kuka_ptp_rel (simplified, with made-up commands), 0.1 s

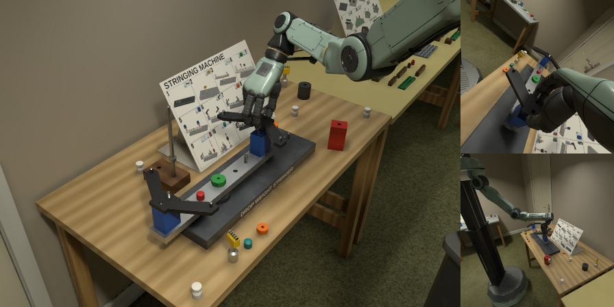R joints -4 35 52 35 -103 -115, 606 145 200, 2 4 -100, -52 85 2, 48, tips 20 23 149, 31 90 150, 8 90 150, -13 52 67. Torso joints 839. Base. Camera -418 601 895, 76 -27 -59, -33 -94 1

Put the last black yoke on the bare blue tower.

PTP_REL {A1 -0.01, A2 0.12, A3 -0.52, A4 -0.05, A5 0.33, A6 -0.22}
GRIP(33.3)
